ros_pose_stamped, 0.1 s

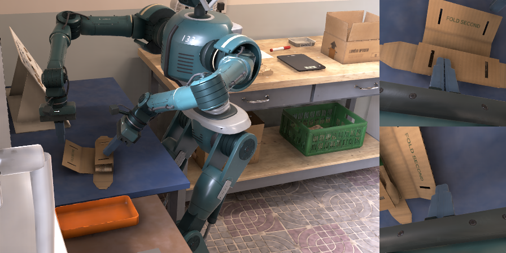R 504 -98 52, -2 10 -99, 85 -51 -7, 0. L 422 58 55, 54 -33 -78, -52 -85 0, 0. Base. Camera 1181 1336 888, -58 -68 -44, -78 63 6
right_pose: {position: {x: 0.5043, y: -0.0980, z: 0.0515}, orientation: {x: -0.870, y: -0.491, z: -0.014, w: 0.048}}
right_gripper: {position: 0.0000}
left_pose: {position: {x: 0.4223, y: 0.0577, z: 0.0549}, orientation: {x: 0.908, y: -0.256, z: 0.320, w: 0.089}}
left_gripper: {position: 0.0000}
base: {forward: 0.0000, left: 0.0000, turn_left: 0.000}

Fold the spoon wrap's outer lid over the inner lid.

right_pose: {position: {x: 0.5083, y: -0.0997, z: 0.0365}, orientation: {x: -0.870, y: -0.488, z: 0.023, w: 0.062}}
right_gripper: {position: 0.0003}
left_pose: {position: {x: 0.4212, y: 0.0585, z: 0.0495}, orientation: {x: 0.911, y: -0.255, z: 0.314, w: 0.088}}
left_gripper: {position: 0.0050}
